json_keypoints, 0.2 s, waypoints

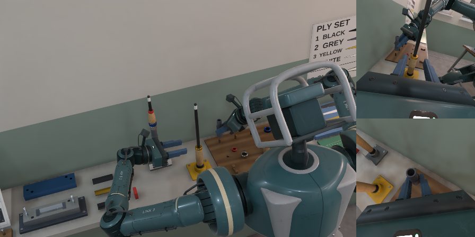R 592 4 80, 50 50 -71, 71 -71 0, 22. L 483 198 142, 8 -99 -14, -100 -8 0, 42. Base. Camera -699 475 1236, 76 -18 -62, -29 -95 -8
{"right": {"points": [532.5, -56.1, 164.7, 577.6, 18.3, 79.5, 607.1, -11.2, 79.6]}, "left": {"points": [473.7, 316.7, 159.8, 452.3, 195.9, 142.5, 513.8, 200.8, 142.5]}, "base": [0.0, 0.0, 0.000]}

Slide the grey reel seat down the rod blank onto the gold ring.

{"right": {"points": [512.7, -51.0, 207.2, 559.5, 21.5, 121.9, 585.3, -4.3, 121.9]}, "left": {"points": [473.8, 316.7, 159.9, 452.4, 195.9, 142.6, 513.9, 200.8, 142.5]}, "base": [-0.1, -0.3, 0.000]}
